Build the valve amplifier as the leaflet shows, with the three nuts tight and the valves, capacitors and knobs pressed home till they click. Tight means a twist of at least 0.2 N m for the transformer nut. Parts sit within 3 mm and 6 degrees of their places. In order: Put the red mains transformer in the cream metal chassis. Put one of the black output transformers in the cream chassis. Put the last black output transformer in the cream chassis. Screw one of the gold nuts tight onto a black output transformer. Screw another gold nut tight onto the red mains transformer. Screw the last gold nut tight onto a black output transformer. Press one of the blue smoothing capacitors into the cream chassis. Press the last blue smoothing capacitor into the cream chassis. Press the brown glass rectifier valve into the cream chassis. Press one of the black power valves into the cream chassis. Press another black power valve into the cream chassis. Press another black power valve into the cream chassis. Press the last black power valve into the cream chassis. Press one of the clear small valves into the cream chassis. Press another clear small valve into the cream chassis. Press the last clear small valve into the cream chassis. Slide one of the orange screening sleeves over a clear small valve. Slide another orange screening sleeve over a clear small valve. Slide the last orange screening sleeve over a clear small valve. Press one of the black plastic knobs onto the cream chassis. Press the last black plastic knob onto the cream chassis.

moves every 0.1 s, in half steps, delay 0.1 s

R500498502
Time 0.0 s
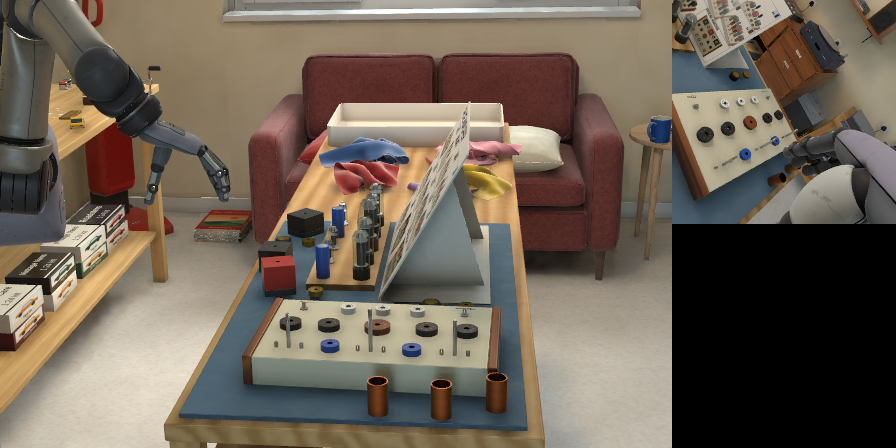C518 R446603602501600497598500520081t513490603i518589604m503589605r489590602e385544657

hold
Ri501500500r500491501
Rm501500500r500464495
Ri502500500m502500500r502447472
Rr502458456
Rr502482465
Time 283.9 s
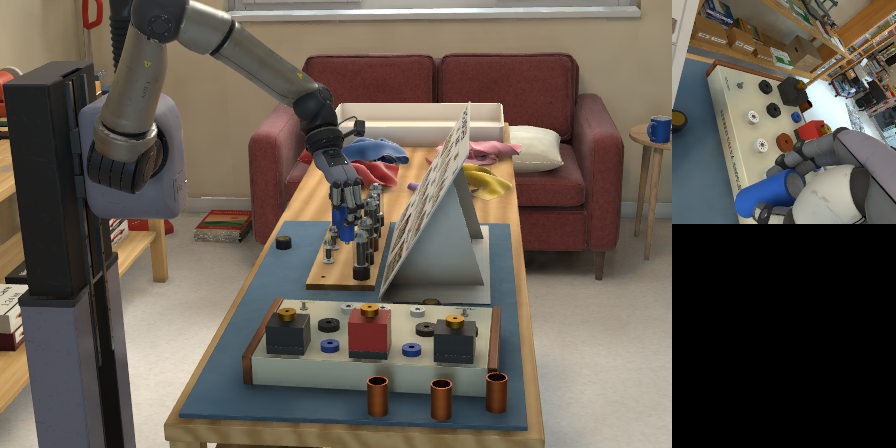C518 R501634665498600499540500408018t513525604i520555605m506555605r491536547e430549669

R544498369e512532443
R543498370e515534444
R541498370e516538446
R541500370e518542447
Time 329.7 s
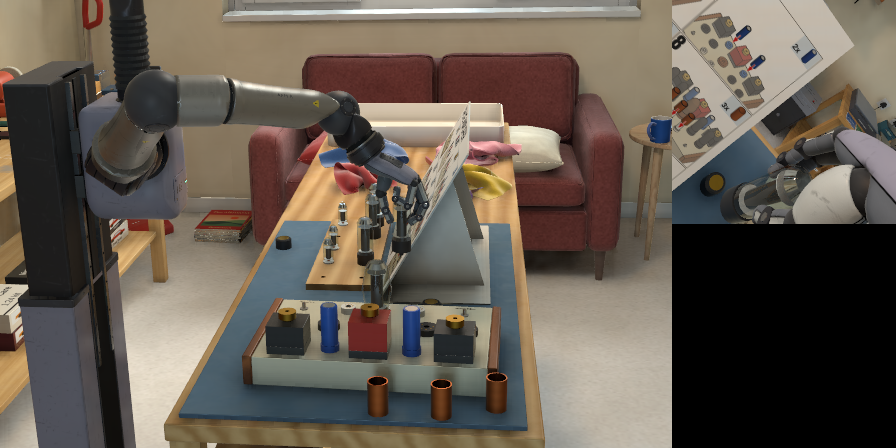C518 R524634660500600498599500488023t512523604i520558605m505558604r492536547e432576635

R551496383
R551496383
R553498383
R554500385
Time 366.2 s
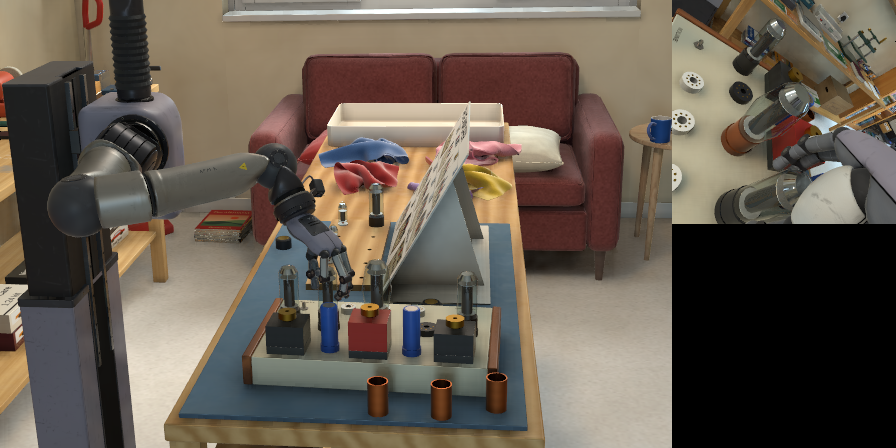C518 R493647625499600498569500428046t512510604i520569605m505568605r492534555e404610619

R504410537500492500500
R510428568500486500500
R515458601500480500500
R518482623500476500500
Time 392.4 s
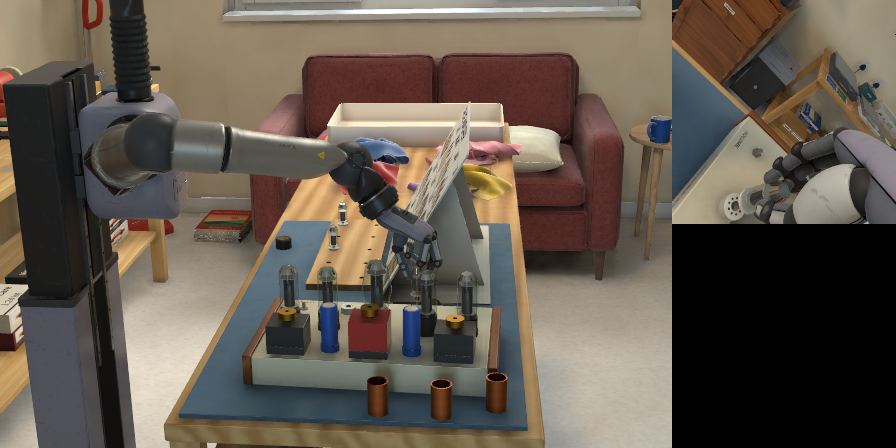C518 R527648636501600497596498471011t513527604i520551605m505551605r492537546e431590628

R498512501
R499508503
hold
hold
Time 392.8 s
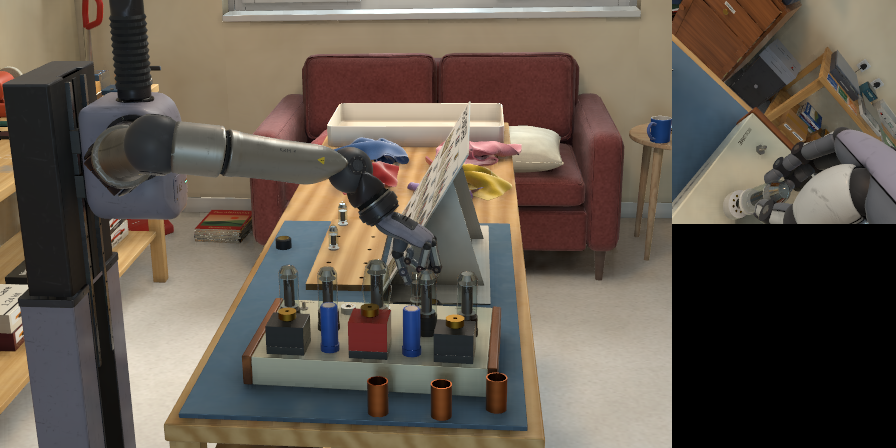C518 R527651635501600497596498471011t513527604i520551605m505550605r492537546e431590628

hold
R499502503
R499504503
R499506503
R501506502
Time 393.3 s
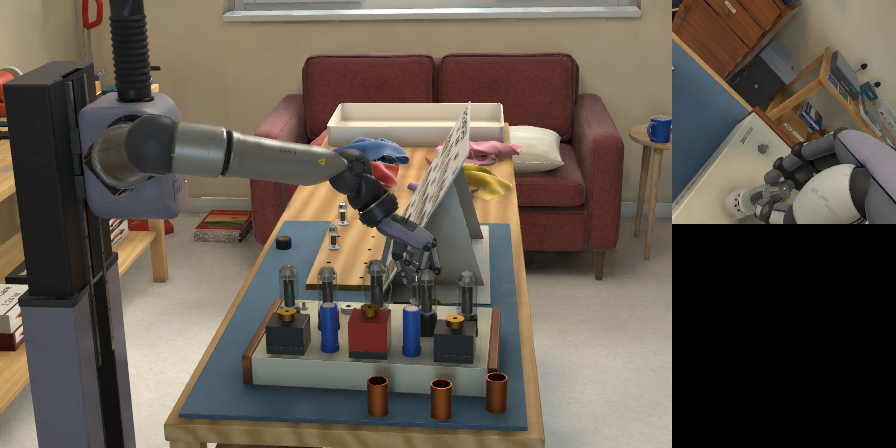C518 R527651636501600497596499471011t513527604i520551605m505550605r492537546e432591628

R501506502
R501506502
hold
hold
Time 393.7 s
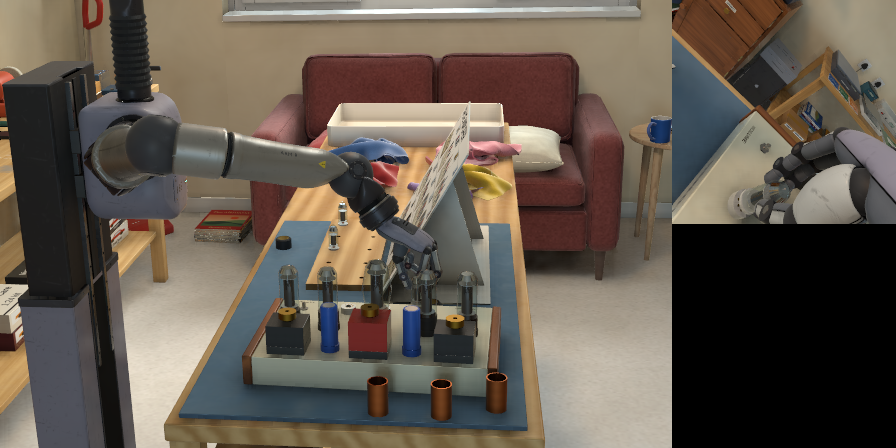C518 R527652636501600497596498471011t513527604i520551605m505550605r492537546e432591628

hold
R500508500
R500514500
R500520500
R500522500t502517494m500491495
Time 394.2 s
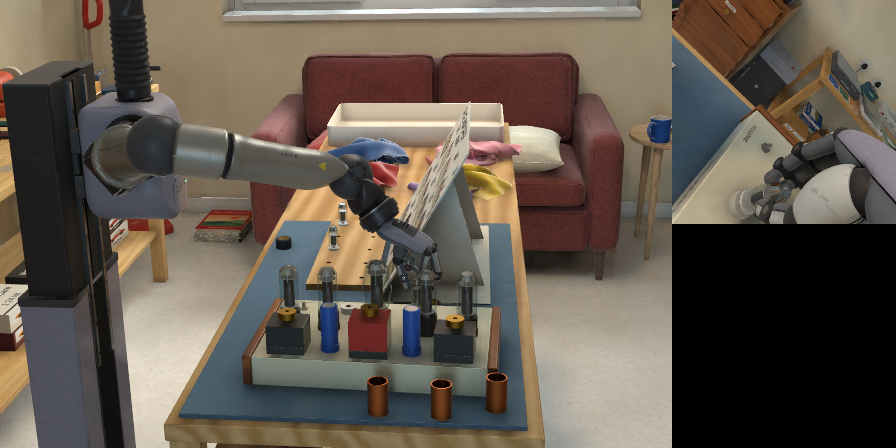C518 R528653636501600497596498471011t513527604i520551605m505550604r492537546e432591628

R499520498i498491497
Rt502518494m500490495
Rt502519493i498490496
R500512500t502520493m500489495
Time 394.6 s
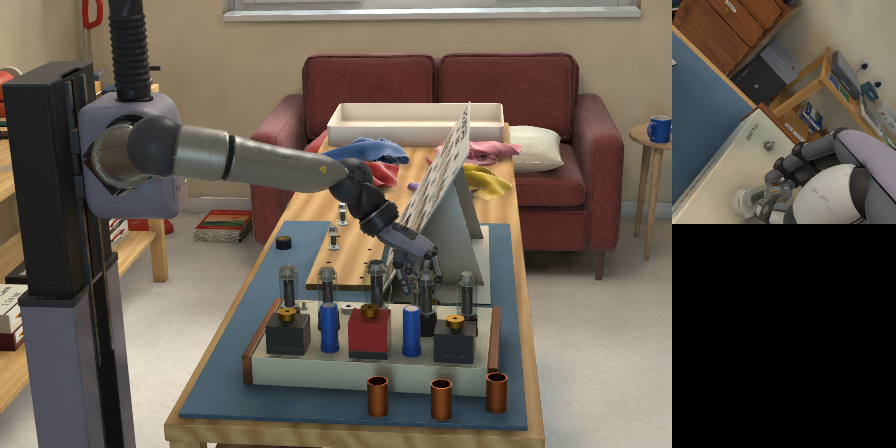C518 R528654635501600497596498471011t513527604i519551605m505550604r492537546e433591628

hold
Rt502521492i499489496
R500506500
R498502501
R498500501
Rt502519493i498490496
hold
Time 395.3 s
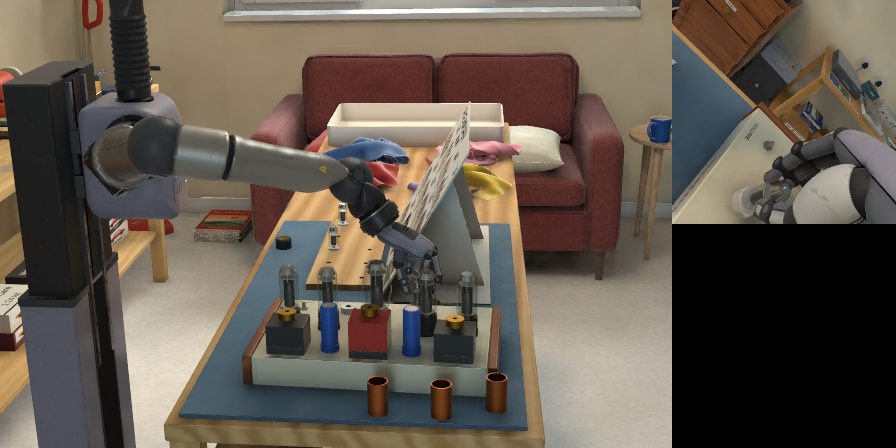C518 R528654635501600497596498471011t513527604i521551605m505550605r492537546e432591628

Rt501518494i498491497m499490495
Rt501517494
Rt501513496i498493498m500492496
R500502500t500504499i499498499m500497499
Rt500499500i500501500m501501500
Rt500498500i501502500m500502500
Rt500497500i501503500m500504500
Rt500496500i500504500m500504500
Rt500491500i500509500m500510500r500499504
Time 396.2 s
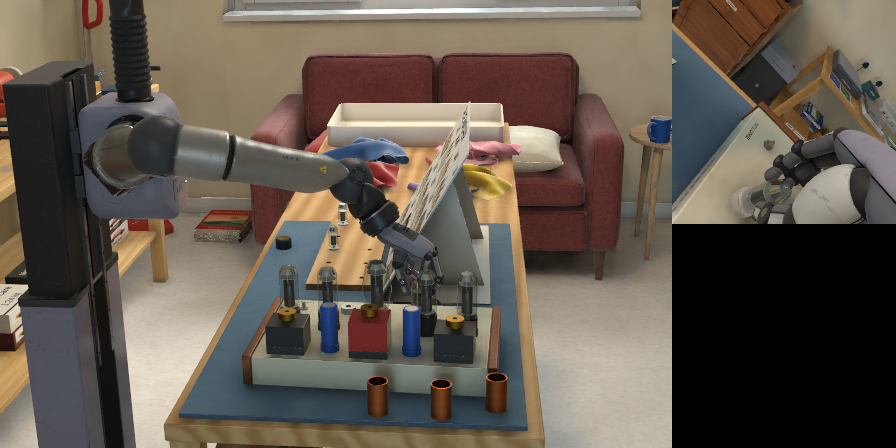C518 R528655635501600497596499471016t513524604i521553605m505553605r492537546e432591628

Ri499508500r500497505
Rr500498506
Rr500499505
hold
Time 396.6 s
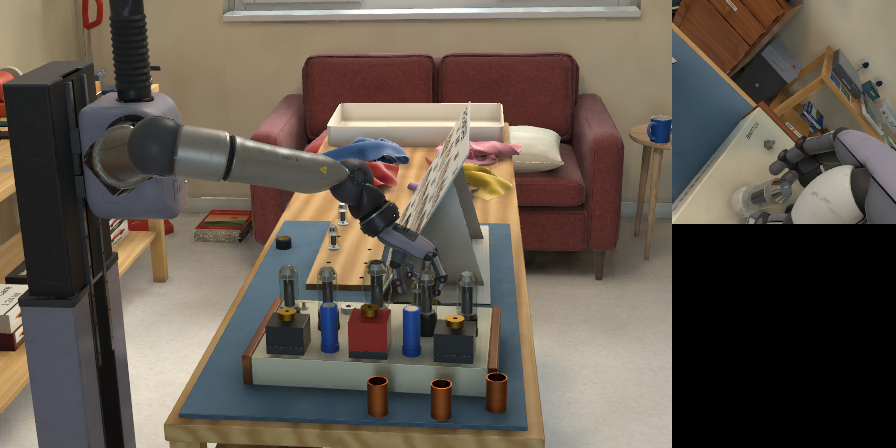C518 R528655635501600497596499471033t513516604i520562605m505562605r492534551e432591628

Ri500501500r500500502
R499492503
R499470503r500500501
R496446506e486494496
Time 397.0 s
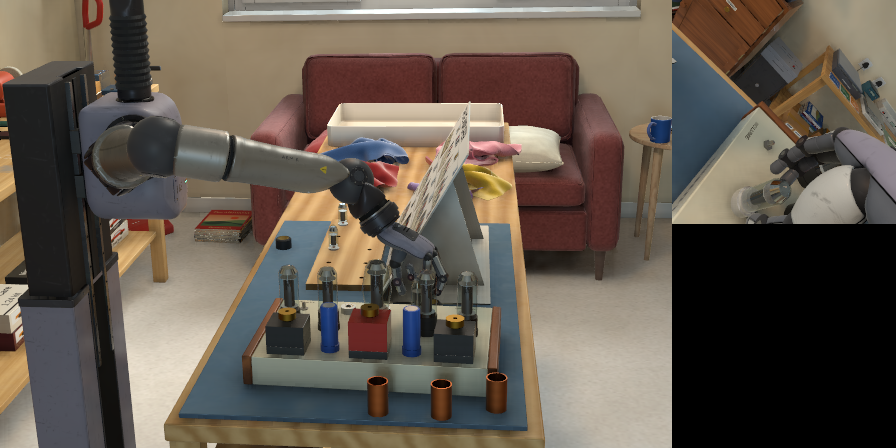C518 R528654635501600497596499471035t513515604i520563605m505563605r492534555e432591628

R486434532500498500500
R474438566500496500500
R466458598
R461476617500496500500
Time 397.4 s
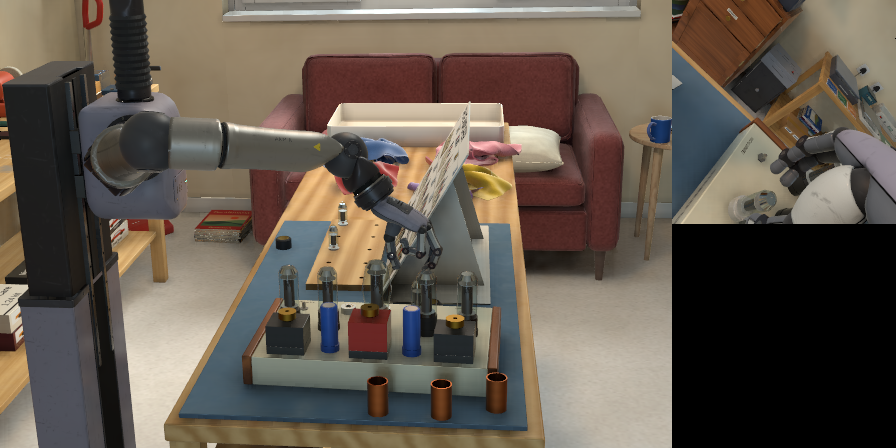C518 R525644641501600497596498473035t513515604i520563605m505563605r492534555e430589628

R460492625501494502500
R459498628501494502500e514476516
R459502628501494502500e522476520
R459502628501494502500
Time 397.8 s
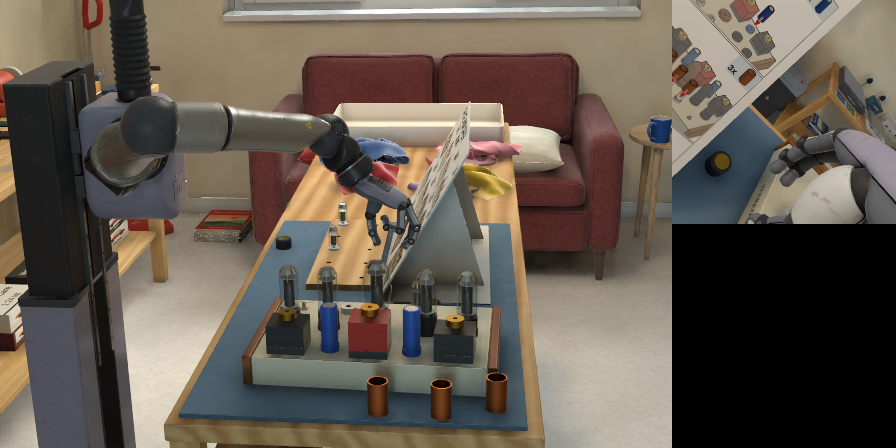C518 R518642663501600497597499475035t513515604i520563605m505563605r492534555e430584630

R461500629501494502500
R461498629500494500500
R461498627500494500500
R457500624500492500500e546466556
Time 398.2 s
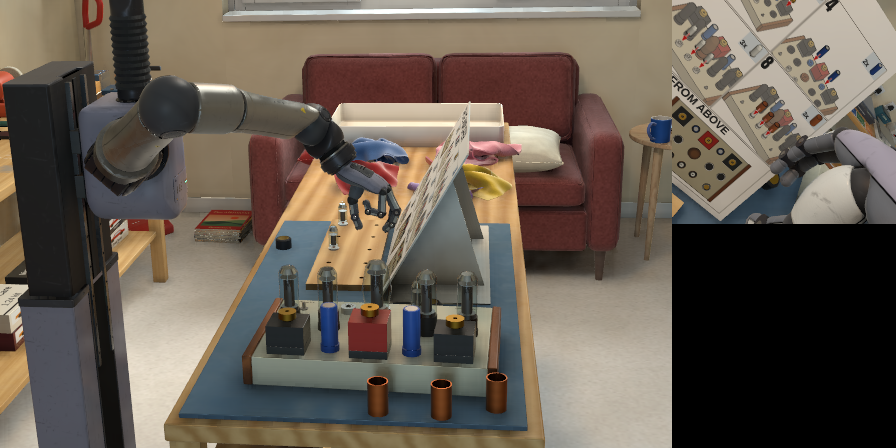C518 R511643685500600497598499479035t513515604i520563605m505563605r492534555e436578636

R456500625e548468562
R456498625501494502500e548470568
R456498625501494502500e550468578
R456498627501492502500e548470587
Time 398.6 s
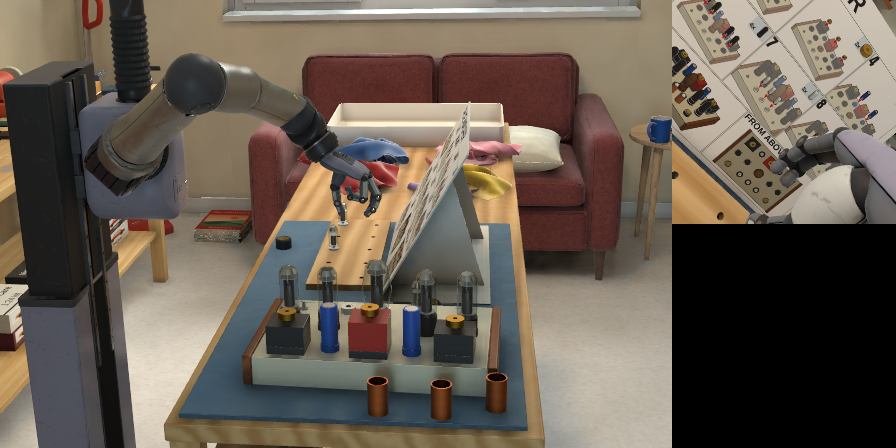C518 R504643706500600497598499482035t513515604i520563605m505563605r492534555e445572647

R456500627e547472594
R458504626500494500500e544480599
R461516617500494500500
R466532600500494500500
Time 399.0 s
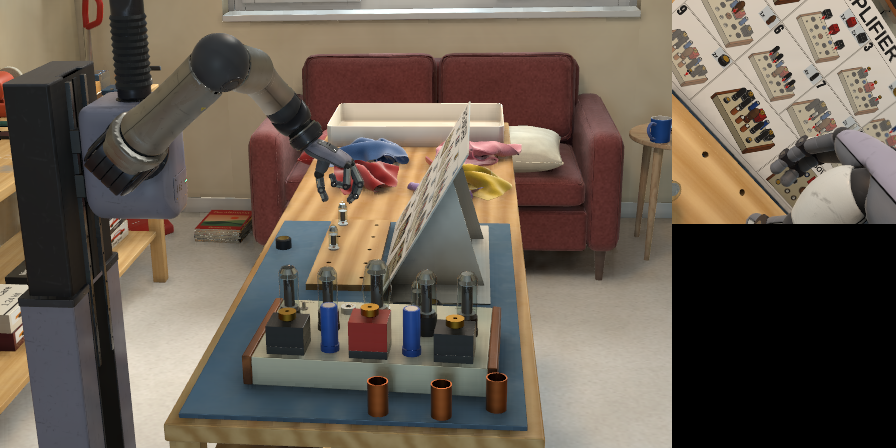C518 R497643727500600497599499486035t513515604i520563605m505563605r492534555e453567663

R478548566
R488556534
R498540511
R499522503
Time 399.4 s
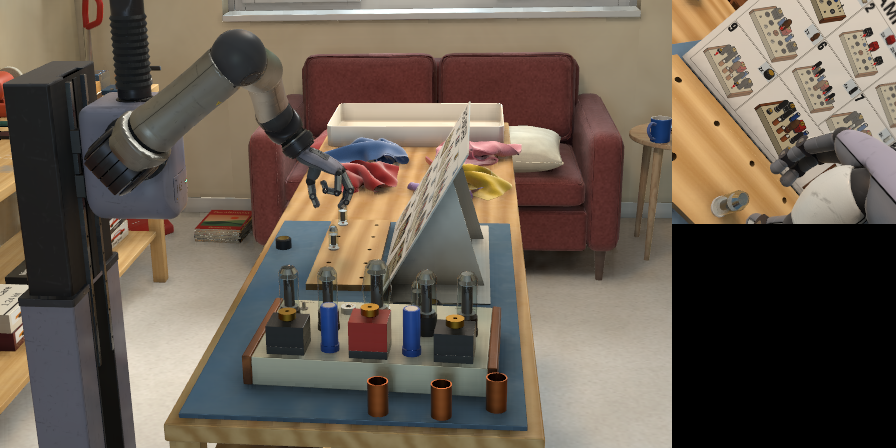C518 R493651738500600496599500488035t513515604i520563605m505563605r492534555e459568677

hold
hold
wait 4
R499500498
hold
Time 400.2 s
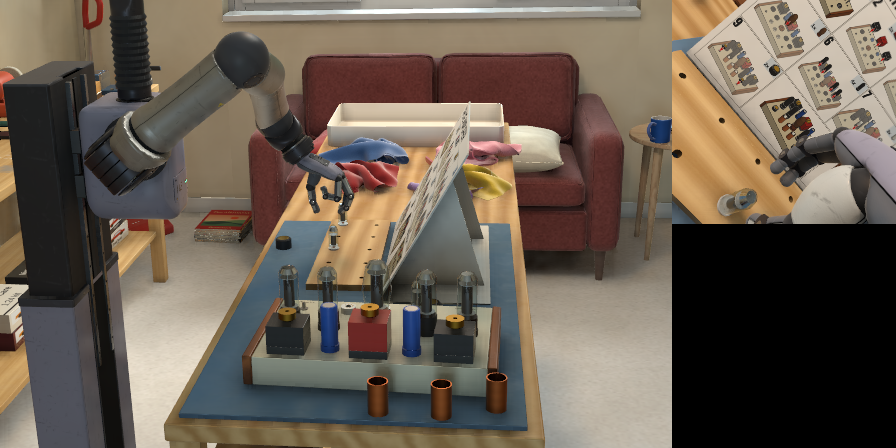C518 R493653739500600497599500488035t513515604i520563605m505563605r492534555e460569678

hold
hold
hold
R504508501500498500500
R509522501
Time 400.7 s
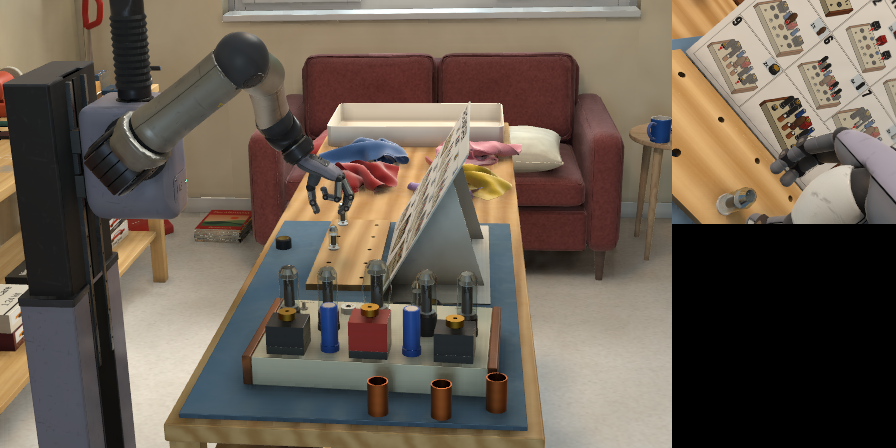C518 R493653738500600497599500488035t513515604i520563605m505563605r492534555e460569678

R511550502e525530511
R508570504e532540519
R503562503
R501540502
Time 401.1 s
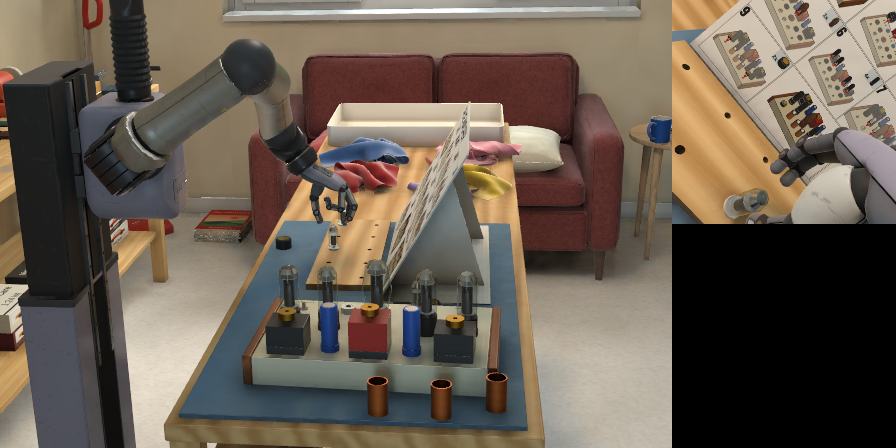C518 R495660738500600497599500489035t513515604i520563605m505563605r492534555e463573679

R500516500500500500500
hold
hold
hold
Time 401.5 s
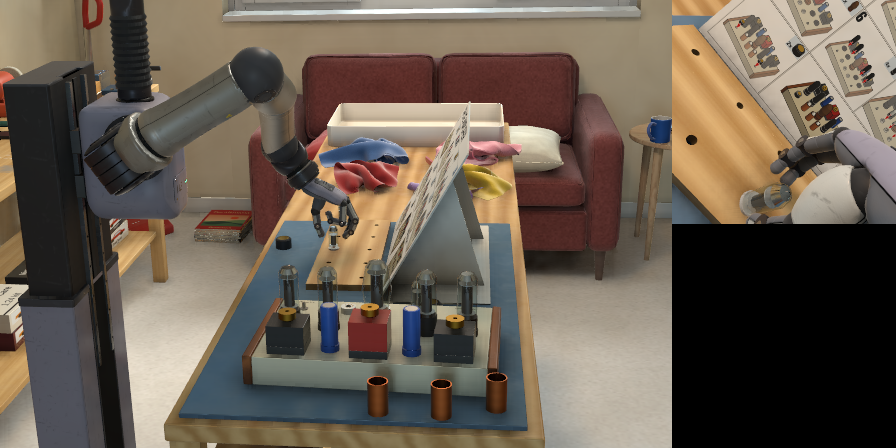C518 R495665738500600497599500489035t513515604i520563605m505563605r492534555e465576681

R496498501
R494498500
R494498500
hold
hold
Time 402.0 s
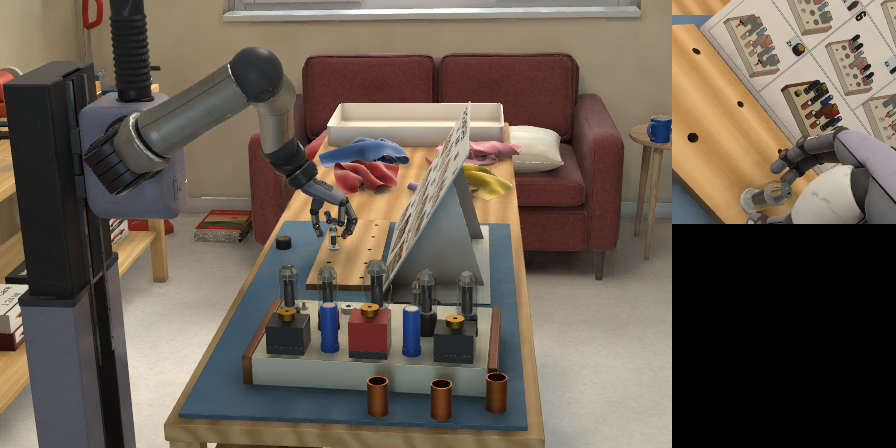C518 R494665738500600497599500489035t513515604i520563605m505563605r492534555e465575681

hold
Rt500508500i500492500m500493500
Rt500512500i500489500m500489500
Rt500511500i500489500m500489500
Rt500504499i499499500m500499500
Rt500498500i500498500m500501500
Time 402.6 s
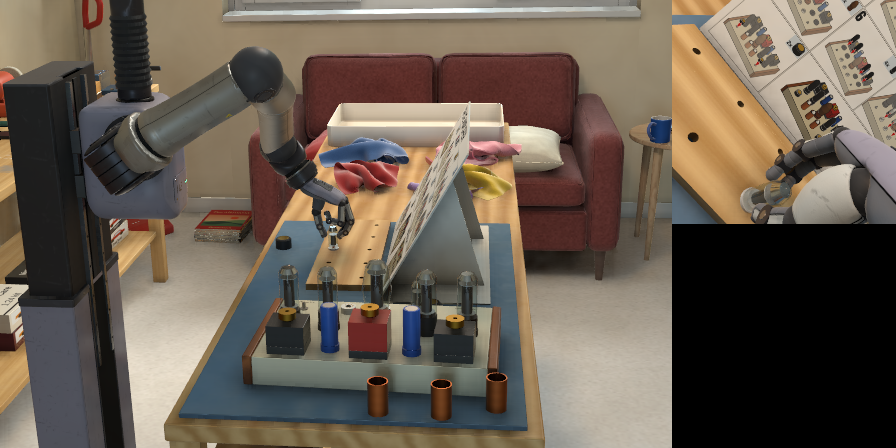C518 R494665738500600497599500489016t513525604i520553605m505553605r492534555e465575681

Rt500504499i499497499m500497499
Rt501512497i499493498m500493498r500500498
Rt501516496i499493498m500492498
R498494501t501511496i499495498m499495498r500500497
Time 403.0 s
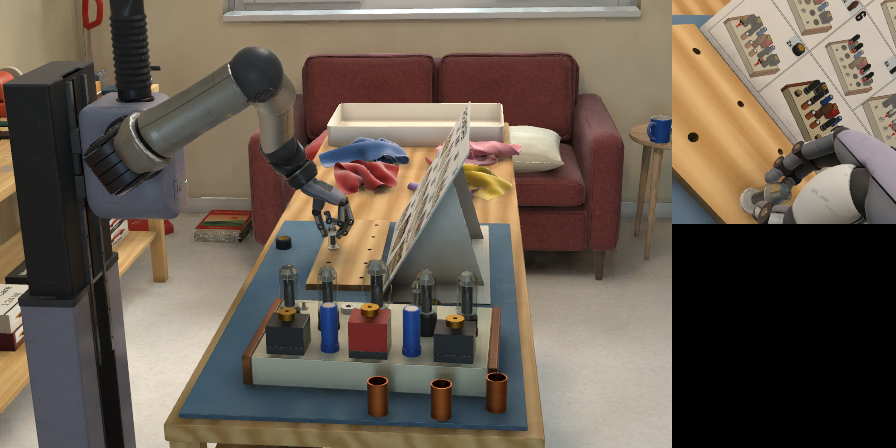C518 R494665738500600497599500489013t513526604i520552605m505552605r492534555e465575681

R498486501t500511497i499494499m499494498
R498472501t500511496i499494498r500500498
R498456501r500500498
R497456499t501513496i499493498m500493497r500500498
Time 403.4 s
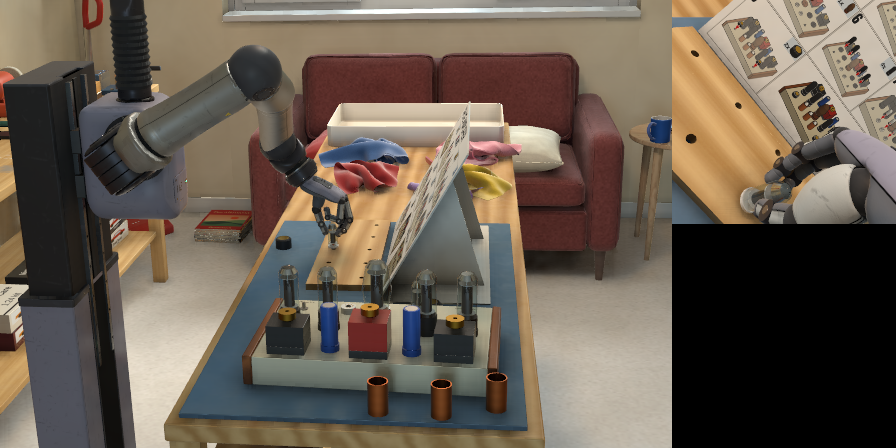C518 R494663738500600497599500489012t513527604i520551605m505552605r492534552e464574680

R498470501r500500498
R500486500r500500498
Rt501514495m500493497r500501498
Rr500501498
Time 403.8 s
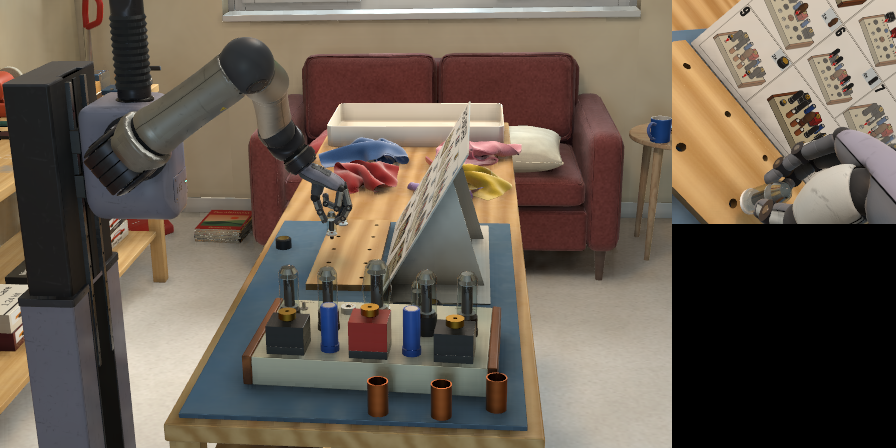C518 R494657738500600497599500489012t513527604i520551605m505552605r492534549e462571678

Ri499493497m500492497
R501486491t500515495i499492497r500501499
R504458473e478486461
R508436449r500501499e462476431
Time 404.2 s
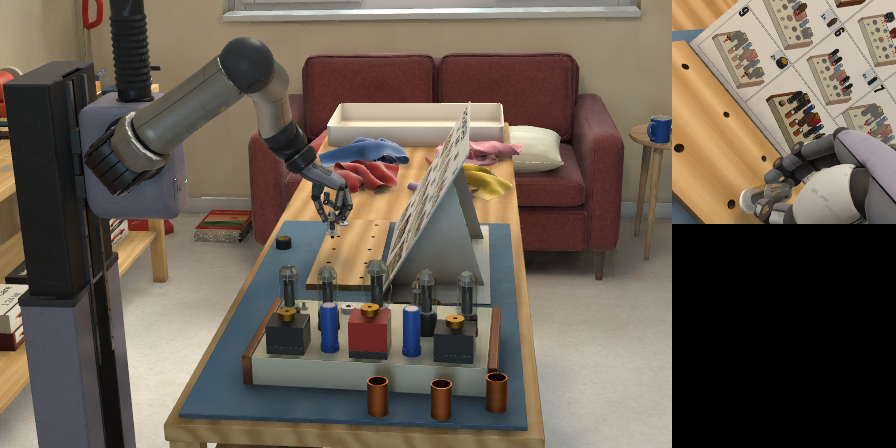C518 R494657738500600497599500489011t513527604i520551605m505552605r492535547e461571678

R512426422t501516495e447478406
R515432400t501516494m499491496e436486393
R520444385e430500386
R524458376e428514387
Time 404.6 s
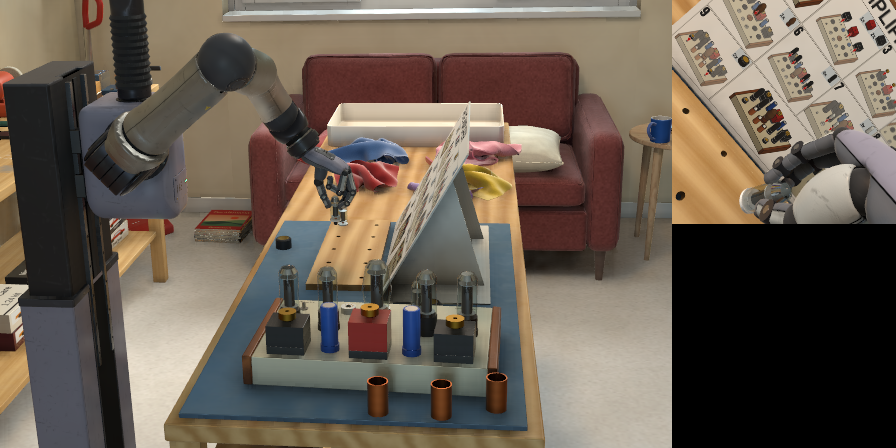C518 R496646726500600497599500489011t513527604i520551605m505552605r492536547e453567664

R523474374e428528393
R523486374e429538402
R524492376e433544413
R525494375e433548421
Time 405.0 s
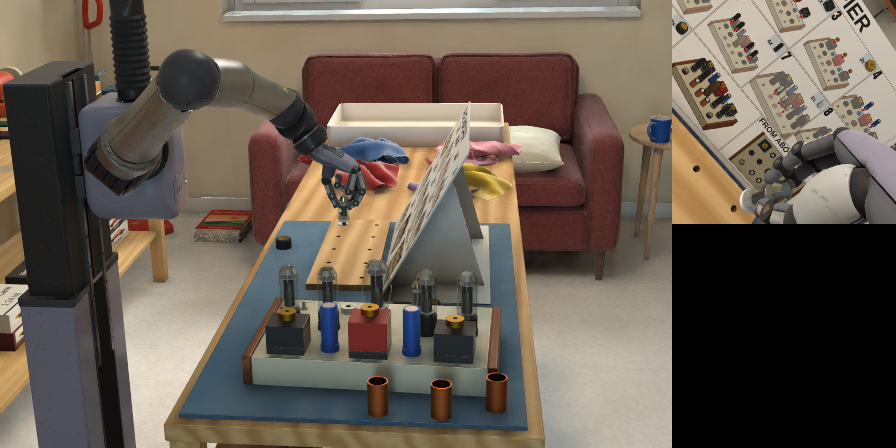C518 R501640704500600497599500489011t513528604i520551605m504552605r492536547e441571644

R527494375e435550431
R527496375e438554441
R529498372
R527498375
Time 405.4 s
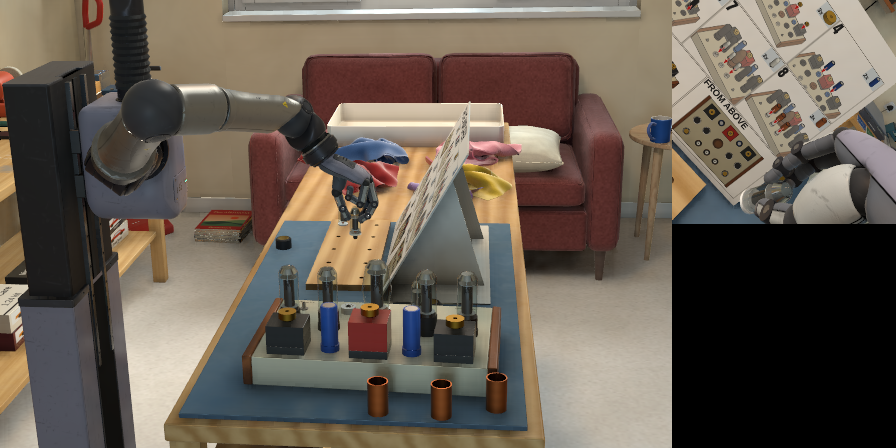C518 R505639682500600497599500489011t513528604i520551605m504552605r492536547e429580632

R526500377
R524500378
R524500376
R522508378499502498500
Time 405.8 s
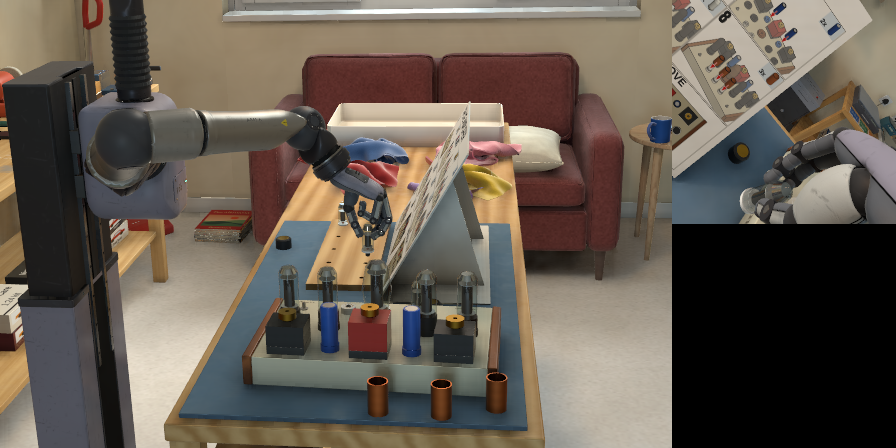C518 R510639660499600497599500489011t513528604i520551605m504552605r492536547e421588625

R522522389
R517540418
R510552454
R503548484
